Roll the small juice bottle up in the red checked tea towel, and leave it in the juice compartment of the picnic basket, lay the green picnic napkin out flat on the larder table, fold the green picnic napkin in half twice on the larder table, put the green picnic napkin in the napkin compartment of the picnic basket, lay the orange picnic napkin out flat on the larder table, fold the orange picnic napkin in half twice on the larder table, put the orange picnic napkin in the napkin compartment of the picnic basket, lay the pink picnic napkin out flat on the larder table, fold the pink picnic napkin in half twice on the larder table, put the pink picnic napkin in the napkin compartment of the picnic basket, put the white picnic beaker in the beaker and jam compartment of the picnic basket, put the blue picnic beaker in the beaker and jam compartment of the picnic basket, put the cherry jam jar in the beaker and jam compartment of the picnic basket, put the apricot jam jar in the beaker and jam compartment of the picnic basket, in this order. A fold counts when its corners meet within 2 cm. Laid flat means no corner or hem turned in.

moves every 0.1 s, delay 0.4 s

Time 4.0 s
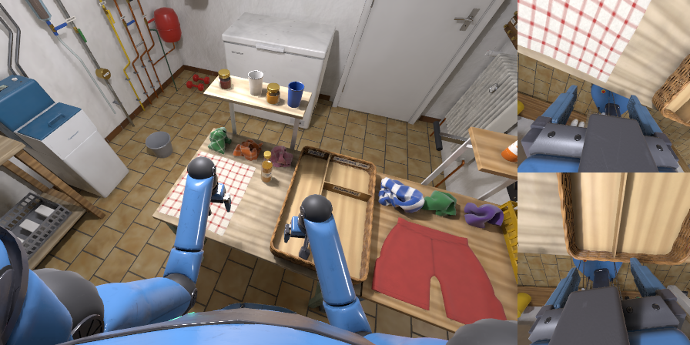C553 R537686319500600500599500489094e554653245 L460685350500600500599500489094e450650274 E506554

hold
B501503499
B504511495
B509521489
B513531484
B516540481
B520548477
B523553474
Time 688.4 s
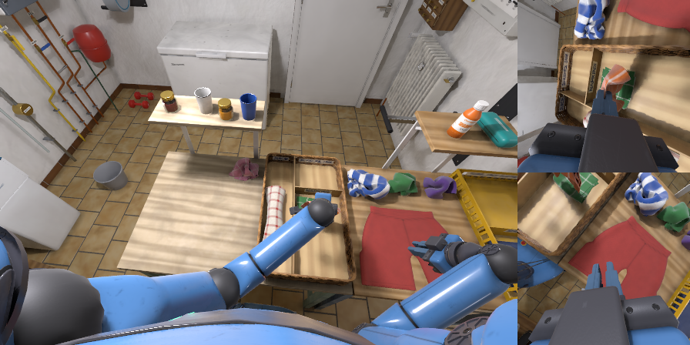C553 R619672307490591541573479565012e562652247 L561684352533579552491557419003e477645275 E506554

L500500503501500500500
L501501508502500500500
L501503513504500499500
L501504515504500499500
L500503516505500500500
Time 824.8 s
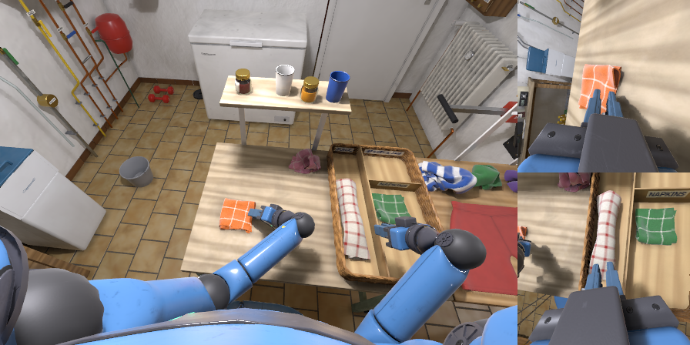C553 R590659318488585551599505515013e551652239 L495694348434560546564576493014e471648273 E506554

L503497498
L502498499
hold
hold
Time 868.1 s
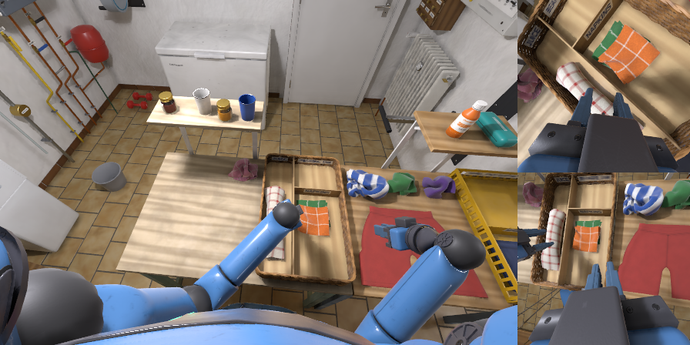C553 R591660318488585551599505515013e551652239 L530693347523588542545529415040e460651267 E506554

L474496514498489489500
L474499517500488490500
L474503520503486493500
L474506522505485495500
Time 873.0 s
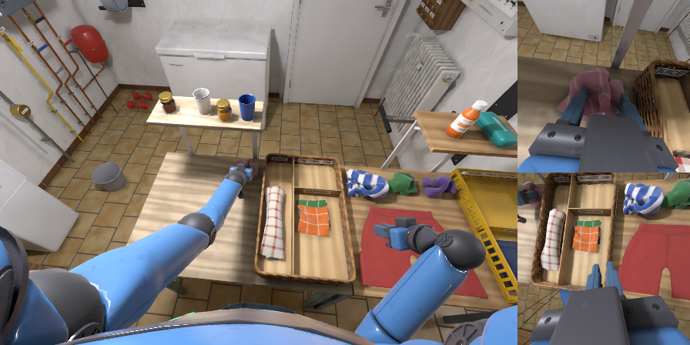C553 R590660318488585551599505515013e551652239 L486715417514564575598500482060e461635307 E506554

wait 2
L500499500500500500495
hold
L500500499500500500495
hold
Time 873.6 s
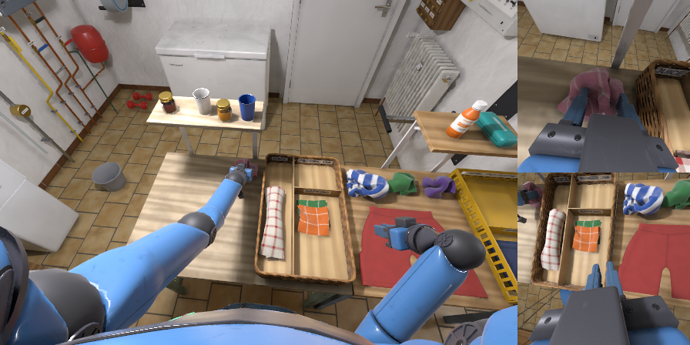C553 R590660318488585551599505515013e551652239 L486715417514564575598500482055e461634308 E506554

L500500500500500500495
hold
L500500500500500500495
hold
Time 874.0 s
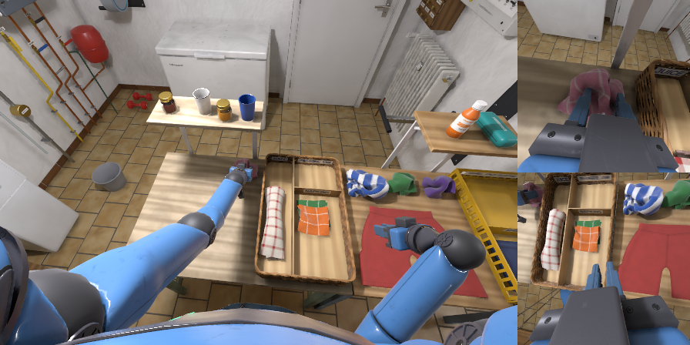C553 R590660318488585551599505515013e551652239 L486715417514564575598500482044e461635307 E506554

L500499500500500500495
hold
L500500500500500500495
hold
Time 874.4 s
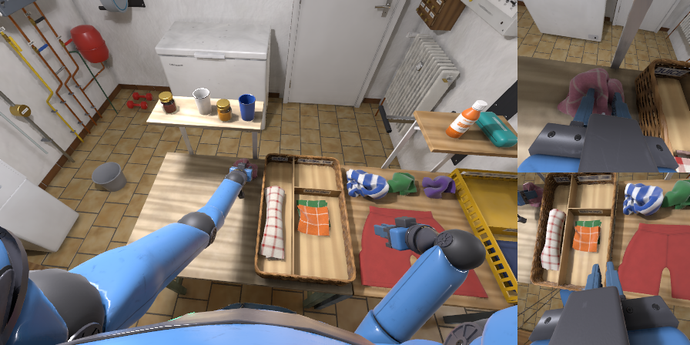C553 R590660318488585551599505515013e551652239 L486715417514564575598500482034e461634308 E506554

L500499500500500500495
hold
L500500499500500500495
hold
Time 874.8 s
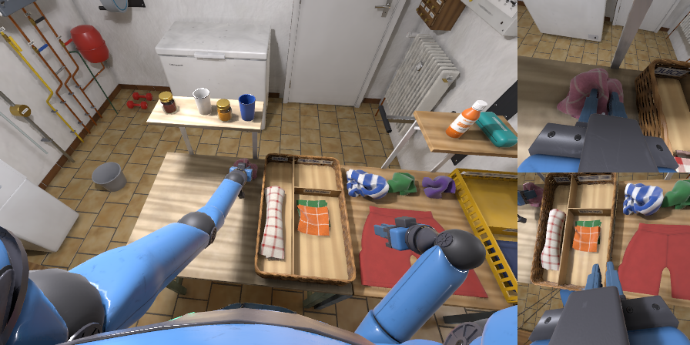C553 R590660318488585551599505515013e551652239 L486715417514564575598500482024e461634308 E506554

L500500500500500500495
hold
L500500500500500500497
hold
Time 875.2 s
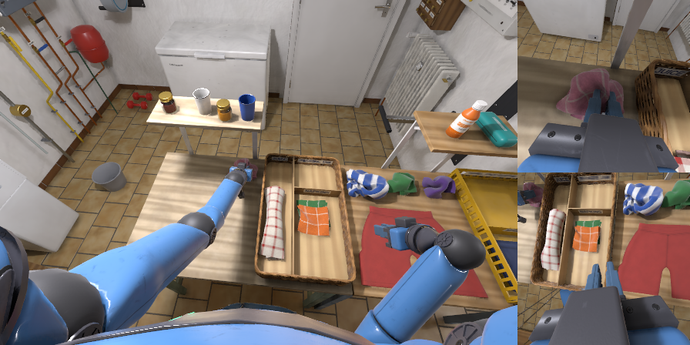C553 R590660318488585551599505515013e551652239 L486715417514564575598500482015e461635307 E506554

L500499500
hold
L500500500500500500497
hold
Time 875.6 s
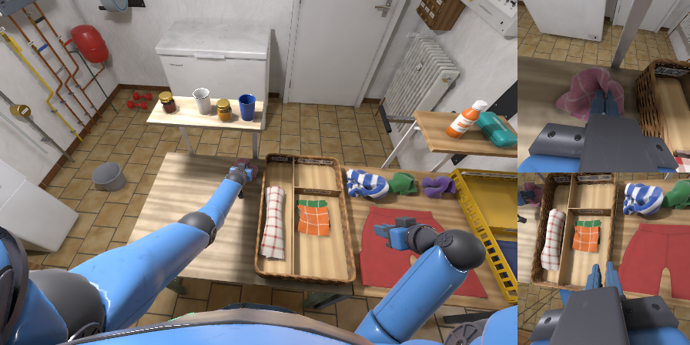C553 R590660318488585551599505515013e551652239 L486715417514564575598500482006e461634308 E506554

L500499500501500500505
hold
hold
hold
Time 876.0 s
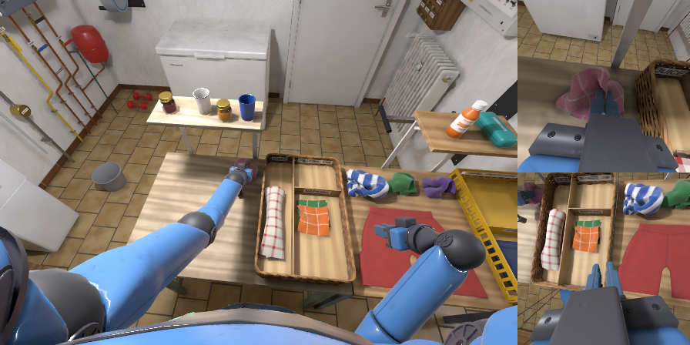C553 R590660318488585551599505515013e551652239 L486715417514564575598500482006e461634308 E506554

hold
hold
hold
hold
hold
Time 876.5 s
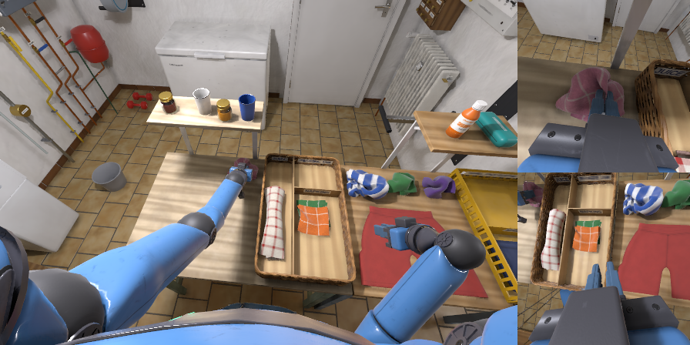C553 R590660318488585551599505515013e551652239 L486715417514564576598500482006e461635307 E506554

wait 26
R499500500500500500521 L499499499
R498500500501499500500 L499498498
R496501501502498501500 L498495495
R494502503503496502500 L497490491
R491504504504494503500 L495485485
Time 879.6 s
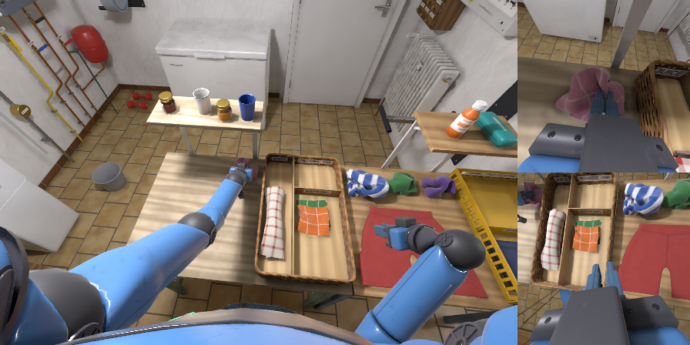C553 R590660318488585551599505515013e551652239 L486715417514564576598500482006e461635307 E506554

R489506505505493503500 L494481480501501500500
R487506506507492504500 L494479478502501500500
R486507505507491504500 L494480478
R486507506506492504500 L494480479502500499500
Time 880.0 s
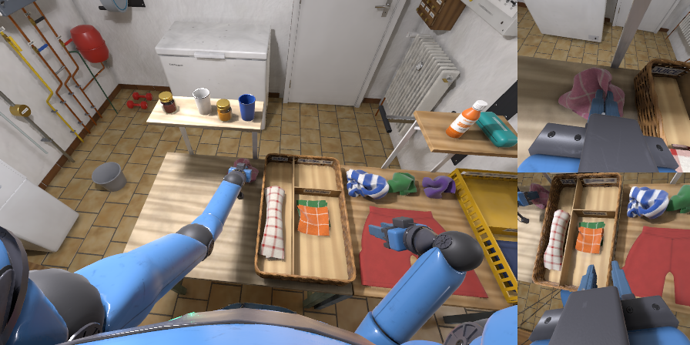C553 R588660319484583553598506520034e550652238 L485712414514564576598500482006e459639301 E506554

R486507507506492504500 L495479479
R487506506507492504500 L497478479502501500500
R488506505506492503500 L498477480502501500500
R488506505506492503500 L498476481502502499500
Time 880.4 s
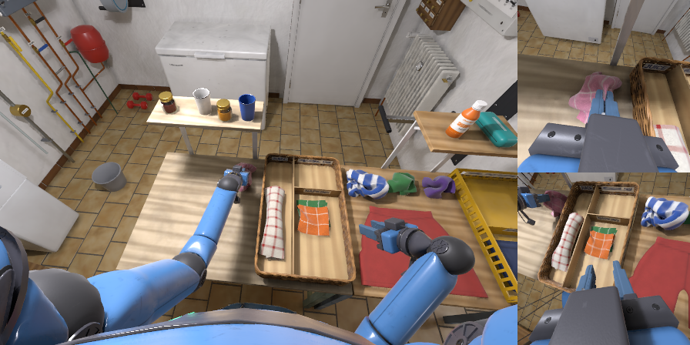C553 R582664322472577558594509533034e548652236 L482703405515562577598500481006e455647286 E506554

R488505505506493504500 L499476481503502499500
R489505504505493504500 L500477481503502500500
R489506504505493503500 L501477481503502500500
R488506505506493503500 L501476481503502499500
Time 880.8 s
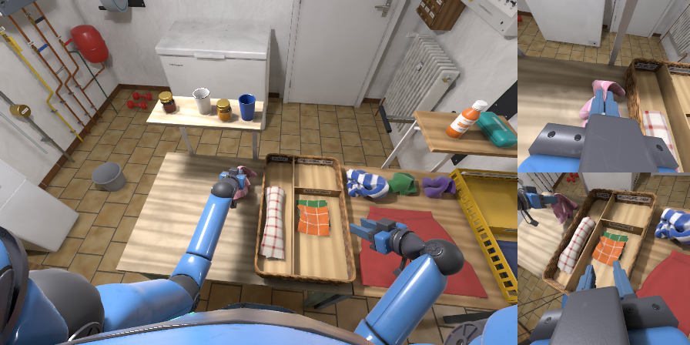C553 R577667325461569561589510545034e547652235 L480692395517560578598500479006e452651273 E506554

R488505505506493503500 L501477482503502499500
R488505505506493503500 L500477481502503499500
R488506505506493504500 L500475481503503499500
R488506505506492504500 L501474481503502499500
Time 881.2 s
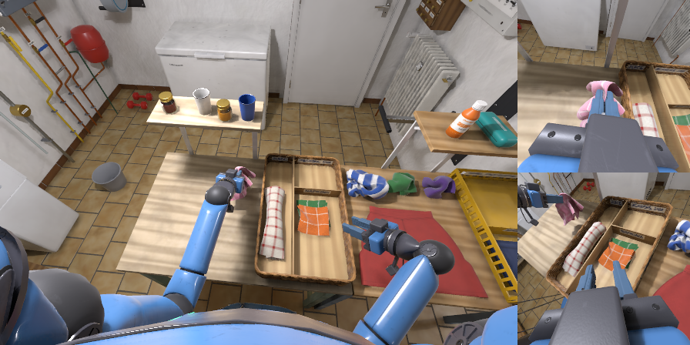C553 R571669327451561562582510556034e546652235 L480682386519557580597500476006e449652263 E506554

R488506504506492503500 L503474481503502499500
R488506504506492504500 L504474482503503499500
R487505505506491504500 L504473484504503499500
R487505505506491504500 L505474485504503499500
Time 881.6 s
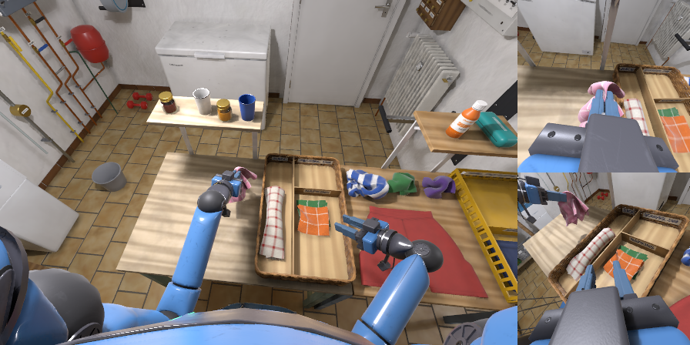C553 R566672329441553561575509565034e547652235 L480671378523553582596500472006e447653254 E506554

R486506505507492504500 L505474485504503499500
R486506505507492504500 L505474484503502499500
R487506504506492503500 L505475484503502499500
R490504503505493503500 L504480488503502499500
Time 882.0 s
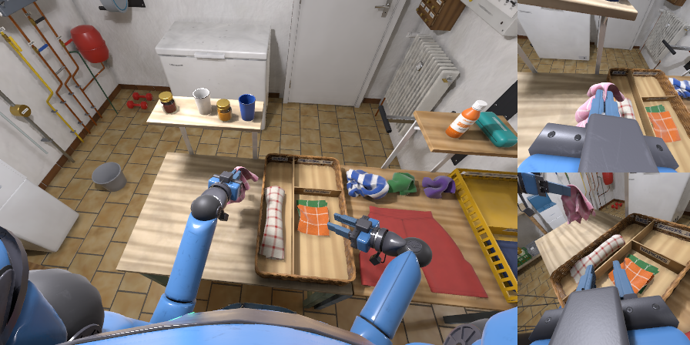C553 R560674332430543557565506576034e549652237 L482659370527548583595500469006e445652248 E506554

R493503502504495502500 L503486492502502499500
R496502502 L501492495
R498501501500499501500 L500496498
hold
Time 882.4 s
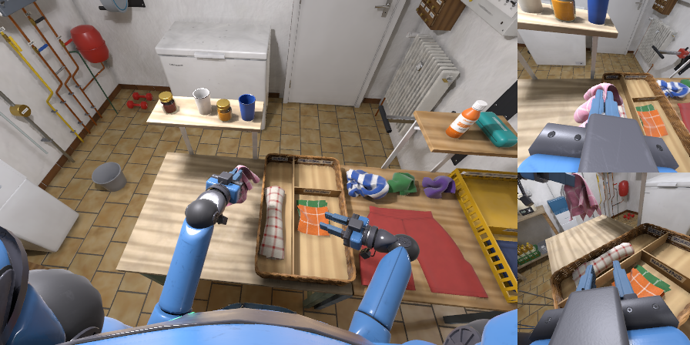C553 R554677334420533551554501584034e553653240 L484647362531543585594500465006e443652242 E506554

R500500499500500500500
hold
R500499500 L500499500501500500500
hold
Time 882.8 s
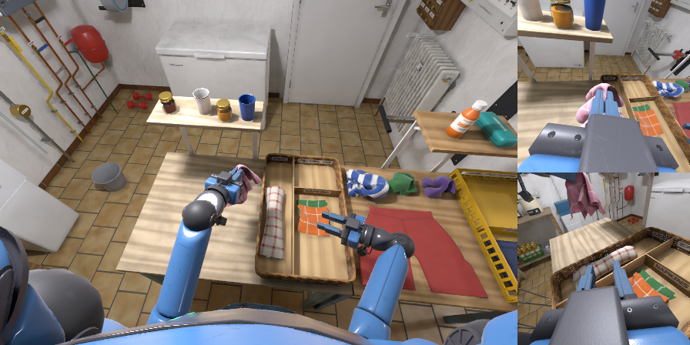C553 R553678334418531549552501586034e553653241 L484645361532543584593500464006e443652242 E506554

hold
hold
hold
hold
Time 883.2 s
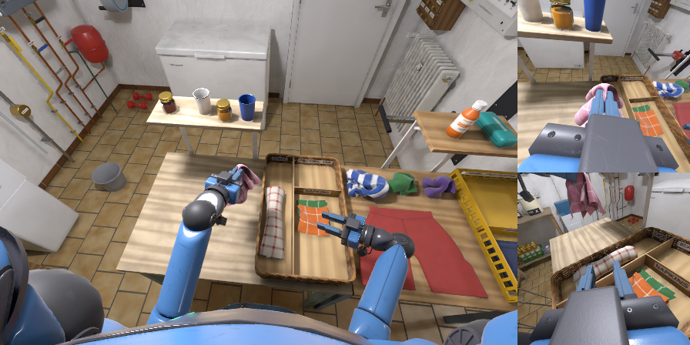C553 R552678334419531549552500586034e553653241 L484645361532542585593500464006e443652241 E506554

hold
B500501500
B500507500
L500500500 B500515500
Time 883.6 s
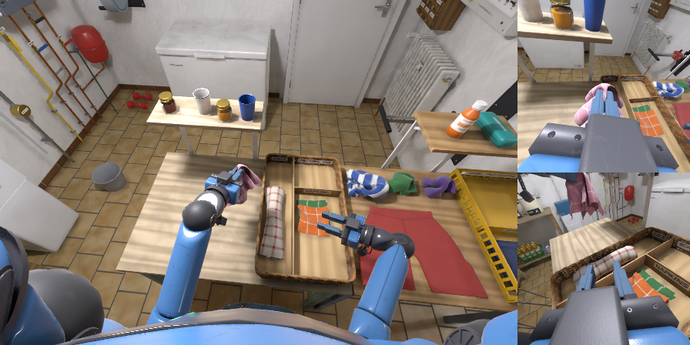C553 R553678334419531549552500586034e553653241 L484645361532542585593500464006e443652241 E506554

B500525500
B499533501
B499541501
B499546501
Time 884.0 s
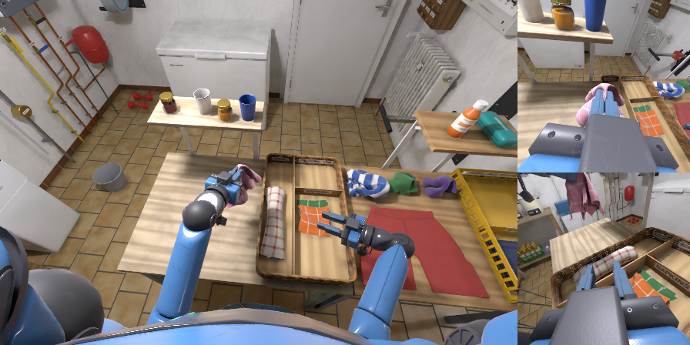C553 R552678334419531549552501586034e553653241 L484645361532542585593501464006e442652241 E506554

B499550501
B499553501
B500554500
B500553500
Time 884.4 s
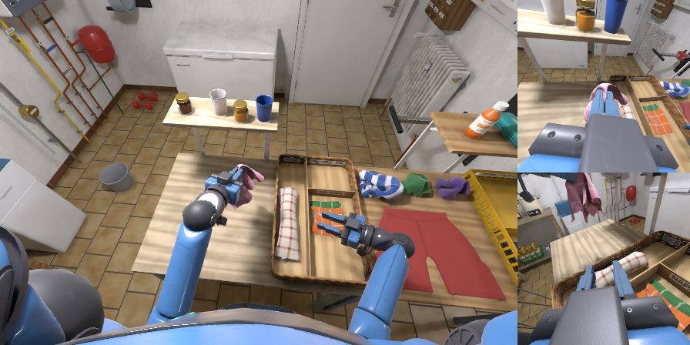C553 R552678334419531549552501586034e556653241 L485645361532542585593500464006e445652241 E506554

B499552501
B499548501
B499542501
B499535501
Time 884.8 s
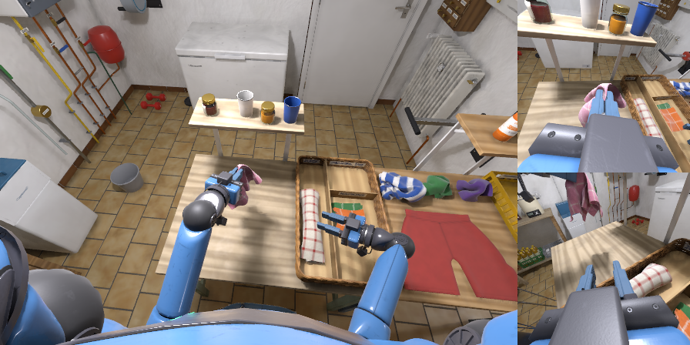C553 R552678334419531549552500586034e556653241 L485645361532542585593500464006e446652241 E506554

B499527500
B500519500
B500509500
hold
